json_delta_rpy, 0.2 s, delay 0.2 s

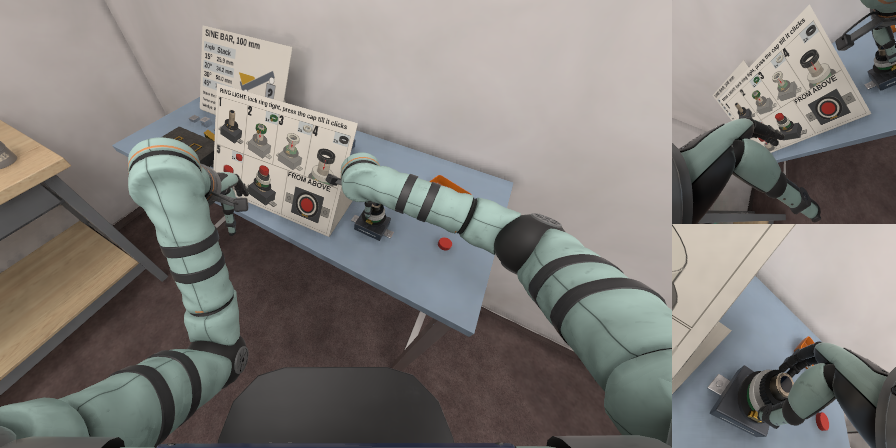R 545 -104 946, 0 0 -100, 75 -66 0, 49, tips 13 8 104, 18 70 105, 4 70 105. L 432 194 1064, 0 0 -100, -100 0 0, 81, tips 13 10 103, 18 -89 104, 3 -90 105. Base. Head 0 50. Camera 91 1 1463, 61 0 -79, 0 -100 0

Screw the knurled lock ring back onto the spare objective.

{"right": {"position": {"x": -0.9, "y": 0.3, "z": -0.7}, "rotation": {"roll": 0.3, "pitch": 0.0, "yaw": 22.3}, "grip": 0.62}, "left": {"position": {"x": 0.0, "y": -0.4, "z": 0.1}}}
